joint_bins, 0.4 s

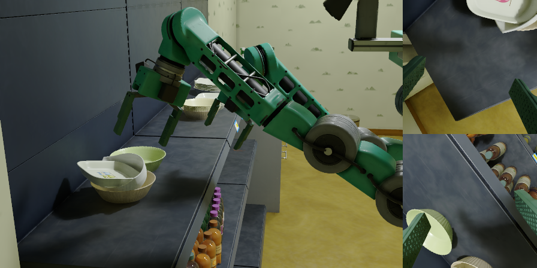R joints -11 -2 92 46 103 146 59, 538 -200 1314, 43 -21 -88, -78 40 -48, 104. L joints -13 59 49 22 113 139 83, 673 141 1404, 39 14 -91, -68 -62 -39, 104. Torso joints 424. Base. Camera 370 1116 1694, 17 -95 -28, -99 -17 -2

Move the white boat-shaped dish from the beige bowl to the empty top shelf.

120 176 93 116 160 86 114 255 128 99 141 152 147 103 101 255 128 128 128 128
